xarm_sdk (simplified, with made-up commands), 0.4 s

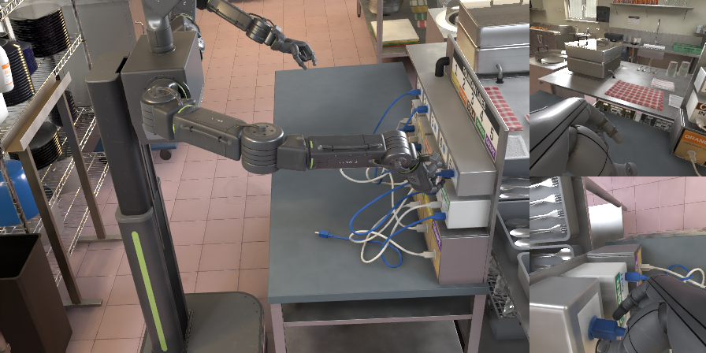R 749 -297 312, 75 63 -20, -8 -21 -97, 15, tips 12 20 104, 12 59 105, 6 36 62, -8 34 55, -18 33 50. L 446 364 332, 45 -54 -71, -76 -65 1, 15, tips 13 -20 104, 13 -59 105, 5 -36 63, -8 -34 55, -18 -33 50. Base. Camera 428 -1563 1178, -7 83 -55, 100 3 -9
right.set_servo_cartesian([748.7, -297.0, 311.8, -101.6, -6.1, -48.4])
right.set_gripper_position(159)
right.move_thumb(12.3, 20.1, 104.4)
right.move_index(12.4, 59.0, 105.2)
right.move_middle(5.7, 36.5, 62.5)
right.move_ring(-8.5, 33.6, 55.4)
right.move_little(-17.6, 32.6, 49.9)
left.set_servo_cartesian([446.4, 364.0, 332.2, 179.5, -44.9, -49.4])
left.set_gripper_position(155)
left.move_thumb(12.5, -20.3, 104.4)
left.move_index(13.1, -58.9, 105.4)
left.move_middle(4.8, -36.1, 62.6)
left.move_ring(-8.0, -34.3, 55.2)
left.move_little(-18.2, -32.5, 49.5)
base.move(0.0, 0.0, 0.0)

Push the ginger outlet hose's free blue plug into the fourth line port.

right.set_servo_cartesian([719.8, -305.4, 314.5, -101.3, -7.2, -47.4])
right.set_gripper_position(161)
right.move_thumb(12.2, 20.3, 104.4)
right.move_index(12.4, 58.6, 105.2)
right.move_middle(5.6, 36.6, 62.7)
right.move_ring(-8.5, 33.4, 54.9)
right.move_little(-17.2, 32.6, 49.6)
left.set_servo_cartesian([446.1, 364.0, 332.4, 179.6, -44.9, -49.5])
left.set_gripper_position(150)
left.move_thumb(13.2, -20.3, 104.4)
left.move_index(13.0, -58.9, 105.4)
left.move_middle(4.7, -36.2, 62.7)
left.move_ring(-8.0, -34.3, 55.3)
left.move_little(-18.0, -32.5, 49.4)
base.move(0.2, 0.0, 0.0)
